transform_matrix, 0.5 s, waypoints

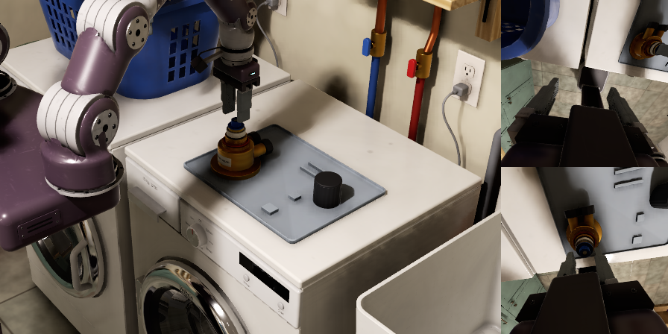R 503 -56 146, 0 0 -100, 1 -100 0, 38. L 409 184 292, 0 0 -100, 0 -100 0, 94. Base. Camera -492 -1236 1031, 55 62 -55, 76 -65 2
right matrix: 1.000 0.009 -0.001 0.503 0.009 -1.000 -0.004 -0.056 -0.001 0.004 -1.000 0.146; gripper: 0.038
left matrix: 1.000 0.000 -0.002 0.409 0.000 -1.000 0.000 0.184 -0.002 0.000 -1.000 0.292; gripper: 0.094
base: 0.000 0.000 0.000

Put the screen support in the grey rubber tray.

right matrix: 1.000 0.011 -0.001 0.502 0.011 -1.000 -0.003 -0.057 -0.001 0.003 -1.000 0.129
left matrix: 1.000 0.000 -0.001 0.409 0.000 -1.000 0.000 0.184 -0.001 0.000 -1.000 0.292
